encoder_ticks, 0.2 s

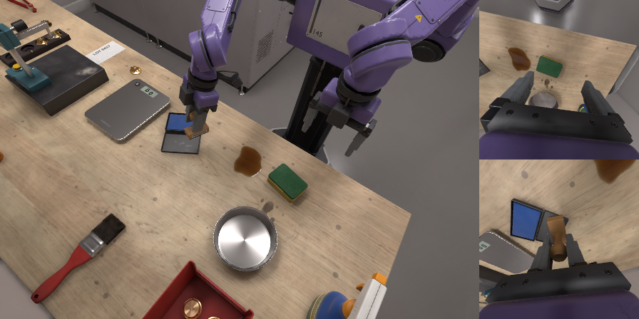R joints 135 -1 18 72 -7 -64 65, 641 -152 108, 23 -9 -97, 38 92 0, 29. L joints 153 -1 13 80 20 -87 39, 550 161 212, 0 0 -100, 0 100 0, 94. Torso joints 730. Camera 959 185 647, -47 -27 -84, -59 81 7
3581,2036,2253,2869,1963,1324,2788,29,3784,2037,2194,2956,2278,1057,2489,94,730

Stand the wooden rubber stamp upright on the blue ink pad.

3636,2027,2170,2943,2010,1330,2954,20,3785,2036,2194,2957,2277,1058,2489,94,730
